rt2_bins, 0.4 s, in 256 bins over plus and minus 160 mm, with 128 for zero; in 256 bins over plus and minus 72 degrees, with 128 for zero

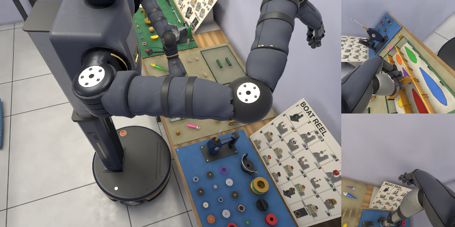R 592 -9 1305, 0 0 -100, 100 0 0, 96, tips 15 -12 123, 21 106 124, 4 106 125, -13 107 122, -28 104 102. L 269 197 834, 13 0 -99, -27 96 -3, 0, tips 15 -41 124, 24 -54 125, 7 -54 125, -10 -42 56, -22 -42 51. Base. Camera 225 -563 1764, 2 53 -85, 100 1 3

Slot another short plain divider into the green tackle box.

0 128 128 128 128 128 128 0 128 128 128 128 128 128 128 128 128 128 128 128 128 128 128 132 129 125 125 139 128 255 128 128 128 128 128 128 128 128 128 128 128 128 128 128 128 128 128 128
